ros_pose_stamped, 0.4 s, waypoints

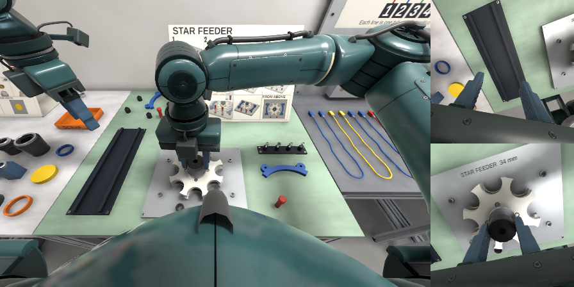R 309 46 79, 0 0 -100, -5 -100 0, 39. L 371 290 161, -1 0 -100, -56 -83 0, 57. Base. Head 0 49. Camera 107 0 376, 66 0 -75, 0 -100 0
right_pose: {position: {x: 0.3088, y: 0.0463, z: 0.0789}, orientation: {x: -1.000, y: 0.027, z: -0.001, w: 0.002}}
right_gripper: {position: 0.0390}
left_pose: {position: {x: 0.3707, y: 0.2903, z: 0.1609}, orientation: {x: 0.956, y: -0.295, z: -0.004, w: 0.001}}
left_gripper: {position: 0.0571}
base: {forward: 0.0000, left: 0.0000, turn_left: 0.000}
head: {pan: 0.001, tilt: 0.850}

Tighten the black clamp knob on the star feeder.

right_pose: {position: {x: 0.3099, y: 0.0466, z: 0.0788}, orientation: {x: -0.907, y: 0.422, z: 0.003, w: 0.006}}
right_gripper: {position: 0.0490}
left_pose: {position: {x: 0.3708, y: 0.2902, z: 0.1605}, orientation: {x: 0.956, y: -0.295, z: -0.004, w: 0.000}}
base: {forward: -0.0001, left: -0.0002, turn_left: 0.000}
head: {pan: -0.001, tilt: 0.848}
